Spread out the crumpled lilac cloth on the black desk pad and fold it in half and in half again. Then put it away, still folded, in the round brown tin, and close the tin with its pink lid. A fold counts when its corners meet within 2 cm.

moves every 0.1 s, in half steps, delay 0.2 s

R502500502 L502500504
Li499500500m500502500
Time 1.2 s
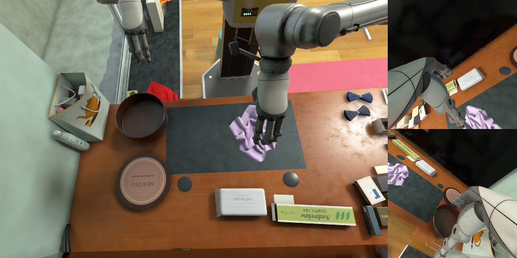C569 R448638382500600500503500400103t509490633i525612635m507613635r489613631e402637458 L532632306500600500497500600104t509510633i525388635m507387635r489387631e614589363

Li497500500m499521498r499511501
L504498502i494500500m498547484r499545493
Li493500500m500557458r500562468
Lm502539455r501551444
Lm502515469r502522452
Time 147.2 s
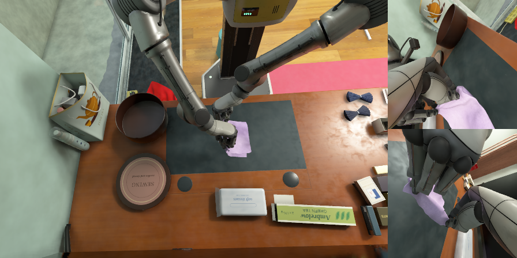C569 R516699306511589455599491505000t517542635i518558636m507548568r489547560e460588370 L514701333504589455599503516000t517461636i518445635m507451567r489453560e597594363

R474532496498502506500t506544475 L474528498496496508500t507453474i510542472
R476528498500500506500t506544475 L478524500498496508500t507453474
R482522500t506544475 L482520500498496508500t507453474
R488514500t506544475 L486514500t505460480i507536479
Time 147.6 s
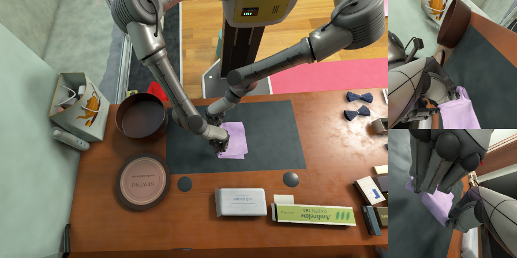C569 R509707305507588453600495505000t517542635i518558636m507548568r489547560e458593369 L507708332501588453597510520000t517460636i518445636m507451567r489453560e596606360

R492510500498500502500t506544475 L492510502498498502500t504468486i506529485m500500498r500500499
Rt506544475 Lt503474491i504523490m500500499
Rt506544475 L502502502500500502500t503474491
Rt506544475 Lt503474490m500500501
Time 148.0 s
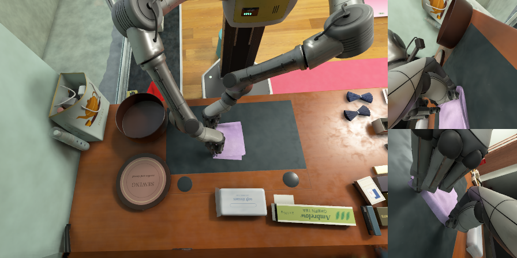C569 R505711304505588453600497505000t517542635i518558636m507548568r489547560e457596368 L503712331499588453597513523000t517460635i518444636m507451567r489453560e595612359

Rt506544475 L502500502t503474490r500500501
Rt506544475 Lt503474490
Rt506544475 Lt503474490
Rt506544475 Lt503474490
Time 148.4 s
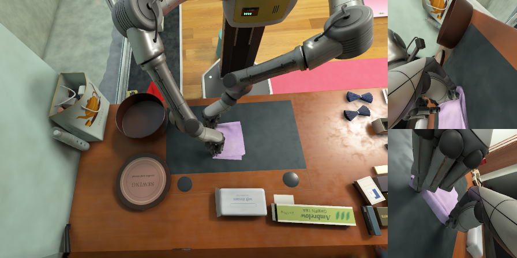C569 R505711304505588453600497505000t517542635i518558636m507548568r489547560e457596368 L503712331499588453596514523000t517460636i518444636m507451567r489453560e595613359

Rt506544475 Lt503474490
Rt506544475 Lt503474490
Rt506544475 Lt503474490
Rt506544475 Lt503474490
Rt506544475 Lt503474490
Rt506544475 Lt503474490
Rt506544475 Lt503474490
Rt506544475 Lt503474490
Rt506544475 Lt503474490
Rt506544475 Lt503474490
Rt506544475 Lt503474490
Rt506544475 Lt503474490
Rt506544475 Lt503474490
Rt506544475 Lt503474490
Rt506544475 Lt503474490
Rt506544475 Lt503474490
Rt506544475 Lt503474490
Rt506544475 Lt503474490
Rt506544475 Lt503474490
Rt506544475 Lt503474490
Rt506544475 Lt503474490
Rt506544475 Lt503474490
Rt506544475 Lt503474490
Rt506544475 Lt503476491i504522491m500501501r500501500
Rt506544475 L500500502t502486494i502510495m500502504r500502503
Rt506544475i509455472 Lt499503498i499490501m500502508r500501505
Rt506544475 L498500502t498512499i498481501m500500506r500502509
Rt506544475 L496500502t498514499i498483499m500501508r501503508
Rt506544475 L496500502t498513500i499490499m500500506r500501505
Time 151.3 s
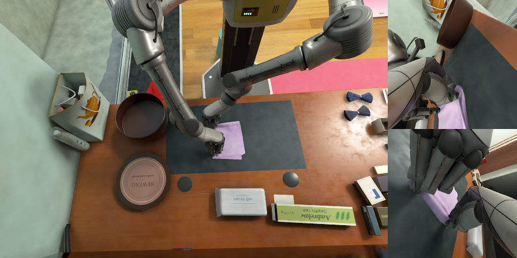C569 R505711304505588453600497505000t517543635i518558636m507548568r489547560e457596368 L502712331499588453596514523003t516463634i517435636m507453574r489455566e594613359

Rt506544475 L496500502t499509499i500498499m500501504r500500502
Rt506544475 L496498502t499506500m499500501
Rt506544475 L494498502
Rt506544475 L492500502t500501500
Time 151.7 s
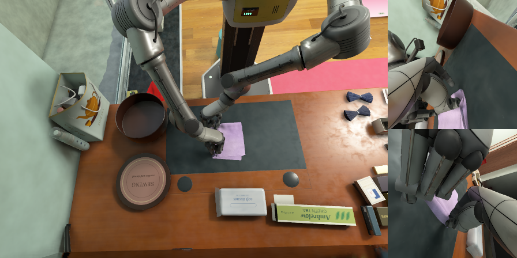C569 R505711304505588453600497505000t517543635i518558636m507548568r489547560e457596368 L501712331499588453596514523019t514475633i516426635m507453580r489456571e593613359

Rt506544475 L490498502t500499500
Rt506544475 L486494502t500498500
Rt506544475 L484486504t500497501
Rt506544475 L492474506t501496501
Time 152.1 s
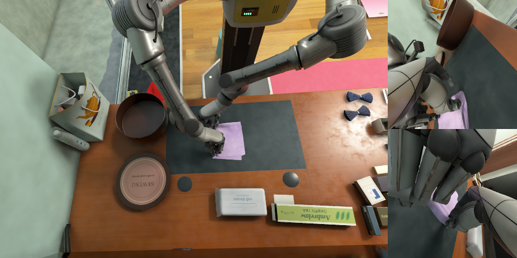C569 R505711304505588453600497505000t517543635i518558636m507548568r489547560e457596368 L498711331499588453596514523021t514477634i517426635m506454580r489456571e590613360

Rt506544475 L504462506t500502500i500495500
Rt506544475 L524456504502498500500t499507500i500491500
Rt506544475 L546458504504496500500t499508500i500491500
Rt506544475 L570464502506494502500i499495500
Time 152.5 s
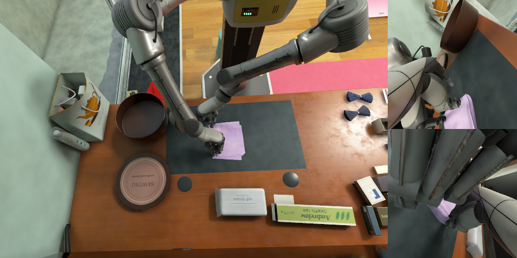C569 R505711304505588453600497505000t517543635i518558636m507548568r489547560e457596368 L498705332499588453596514523021t514476634i517423635m506453580r489456571e590608361

Rt506544475 L586472498508492502500
Rt506544475 L596478496510490500500
Rt506544475 L598482492512490500500
Rt506544475 L588488482514490500500
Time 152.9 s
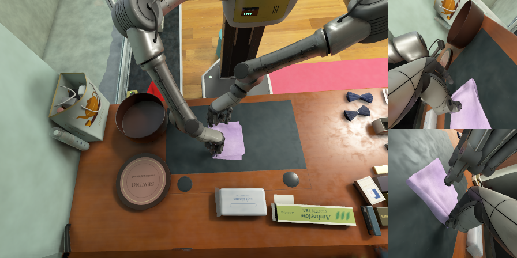C569 R505711304505588453600497505000t517543635i518558636m507548568r489547560e457596368 L513698331500590457595514528031t513482634i516416635m506453580r489456571e603600360

Rt506544475 L574498470514488500500
Rt506544475 L556508454514488498500
R500500502t506544475 L542514446516488496500
Rt506544475 L528512452512490498500
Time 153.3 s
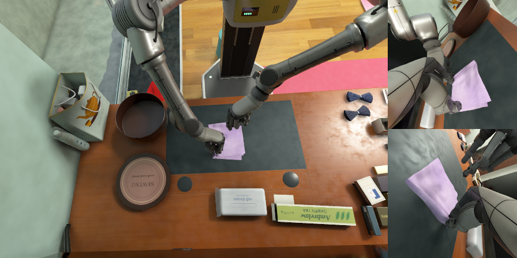C569 R505711304505588453600497505000t517543635i518558636m507548568r489547560e456596368 L531696326503594466592511537031t513482634i516416635m506453580r489456571e618594361

Rt506544475 L522510462508494500500
Rt506544475 L520520476510496498500e378456532
Rt506544475 L522512464508492500500e318448556
Rt506544475 L524504448508490500500e340482548
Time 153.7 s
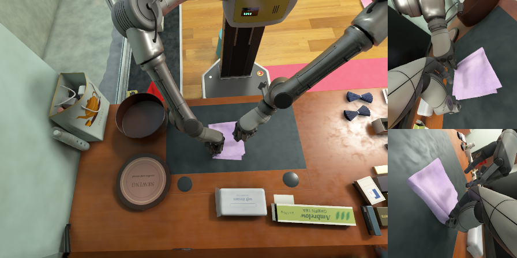C569 R505711304505588453600497505000t517543635i518558636m507548568r489547560e456596368 L536700316506597475590506544031t513482634i516416635m506453580r489456571e612589363

Rt506544475 L526504450508492498500e408514522
Rt506544475 L526512466508492496500e458524502
Rt506544475 L518510480506494498500e476520498
Rt506544475 L508504494e482514500
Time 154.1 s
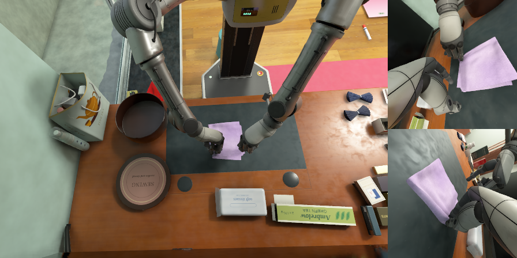C569 R505711304505588453600497505000t517543635i518558636m507548568r489547560e456596368 L541701306508598482588502548031t513482634i516416635m506453580r489456571e585583371

Rt506544475 Le484510502
Rt506544475 L502502504
Rt506544475
Rt506544475
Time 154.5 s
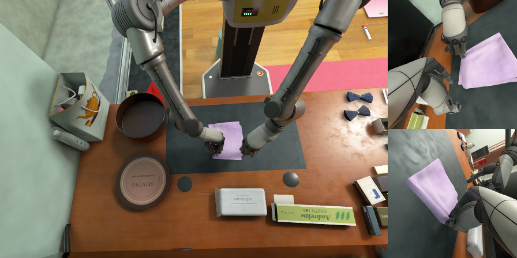C569 R505711304505588453600497505000t517543635i518558636m507548568r489547560e456596368 L542702304509598484587500550031t513482634i516416635m506453580r489456571e584585371

Rt506544475
Rt506544475
Rt506544475 L504498502
Rt506544475
Rt506544475
Rt506544475
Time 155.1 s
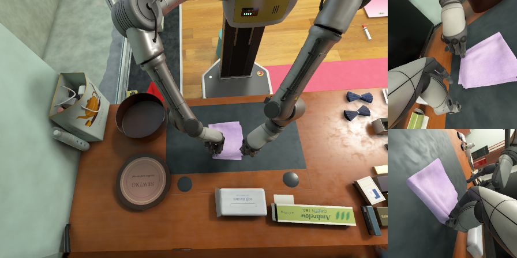C569 R505711304505588453600497505000t517543635i518558636m507548568r489547560e456596368 L542702304509598484587500550031t513482634i516416635m506453580r489456571e584585371

Rt506544475
Rt506544475
Rt506544475 L500504502
Rt506544475 L496510502
Rt506544475 L492520498
Rt506544475 L486530496
Rt506544475 L486534496
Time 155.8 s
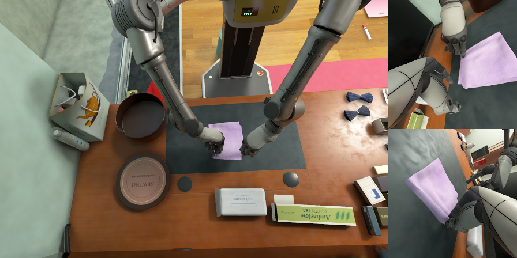C569 R505711304505588453600497505000t517543635i518558636m507548568r489547560e456596368 L542703304509598484587500550031t513482634i516416635m506453580r489456571e584586370

Rt506544475 L492532498
Rt506544475 L496528500
Rt506544475 L500522502
Rt506544475 L500516504
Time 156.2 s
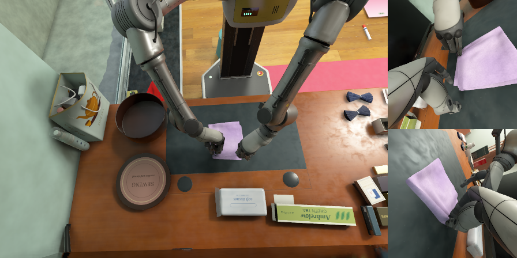C569 R505711304505588453600497505000t517543635i518558636m507548568r489547560e456596368 L539711303509598484587500550031t513482634i516416635m506453580r489456571e581594368

Rt506544475 L502508504
R500498502t506544475 L502504504
R498500502t506544475
R494500500t506544475
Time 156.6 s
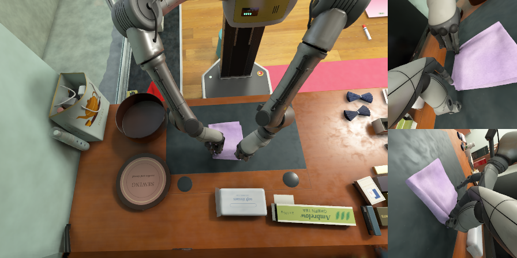C569 R505711304505588453600497505000t517543635i518558636m507548568r489547560e456596368 L538713303509598484587500550031t513482634i516417635m506453580r489456571e582596367

R492500500t506544475 Li501499501
R490498502t506544475
R490498502t506544475
R490500502t506544475
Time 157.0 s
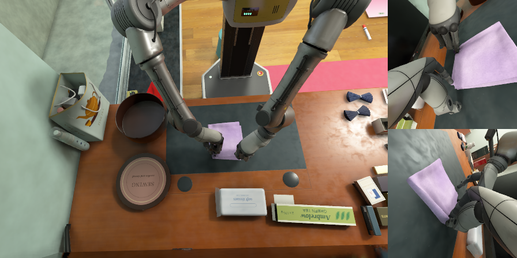C569 R504711304505588453600497505000t517543635i518558636m507548568r489547560e456596369 L538713303509598484586501550031t513482634i516417635m506454580r489456571e582596367

R490500500t506544475
R492500500t506544475
R494500502t506544475 Li500498500
Rt506544475
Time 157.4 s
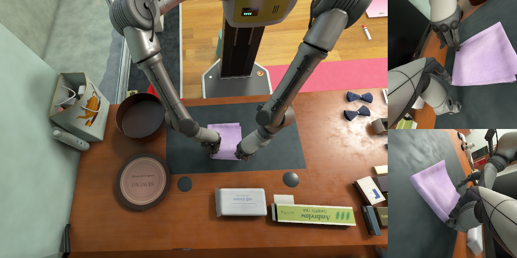C569 R501711304505588453600497505000t517543635i518558636m507548568r489547560e455596369 L538713303509598484586501550031t513482634i516417636m506454580r489456571e582596367

Rt506544475
Rt506544475 Li501498500
Rt506544475
Rt506544475
Rt506544475 Li500498500
Rt506544475
R500498500t505540479i508459476m500500501
Rt502520490i504479490m500499505r500498504
R498500502t498495498i499506499m500499509r500497507
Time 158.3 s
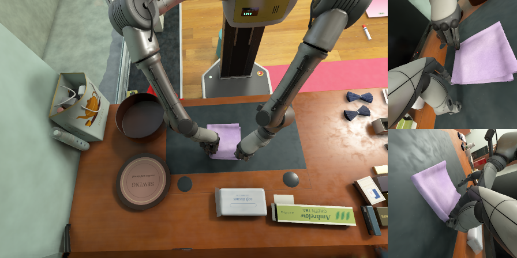C569 R500711304505588453600497505000t517543635i518558636m507548568r489547560e454596370 L538713303509598484587501550031t513482634i516416635m506454580r489456571e582596367

R496500502t498486499i499517500m499501508r500499506 Li500499500
R494500502t498484500i499517499m500500503r500499506
R494498502m500500502r500499505
R494498502t499497500i499503500m500500502
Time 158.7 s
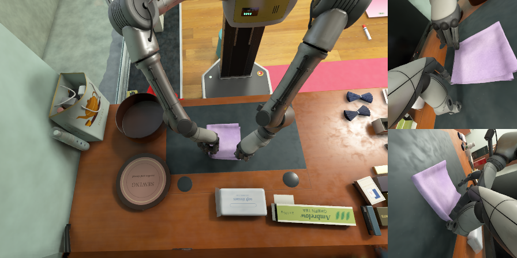C569 R500711304505588453600497505002t516537633i517564635m507548576r489544567e454596370 L538713303509598484587501550032t513482634i516416635m506454580r489456571e582596367

R496498500i499499500 Li500500501
R494500500i500498500m500500502
R490500502t500501500
R486496502m500499501 L504504502
